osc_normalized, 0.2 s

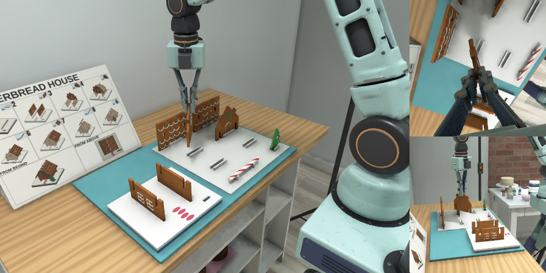R 542 6 198, 0 0 -100, -78 -63 0, 6. Base. Camera -48 572 579, 59 -63 -51, -74 -68 -2

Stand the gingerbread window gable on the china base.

[-0.015, 0.057, 0.032, -0.003, -0.003, 0.238, 1.00, 0.000, 0.000, 0.000]
